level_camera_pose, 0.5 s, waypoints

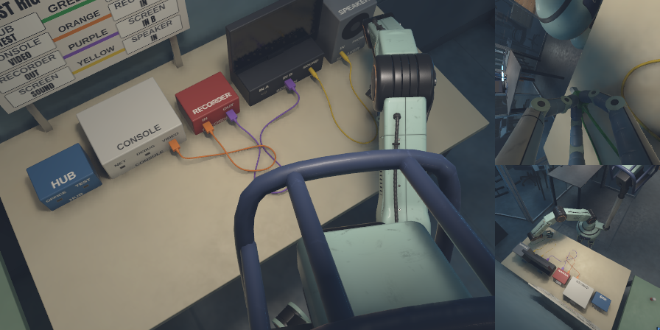R 366 1061 597, 26 62 -74, -21 79 58, 6, tips 0 -7 143, 13 4 145, -12 5 145. Base. Camera 1113, -2 90 43, 100 2 0
R591765399526562426479579558006t500500500i500500500m500500500 B500500500

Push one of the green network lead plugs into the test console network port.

R559756377546552428462585536000t500502499i485498493m514497494
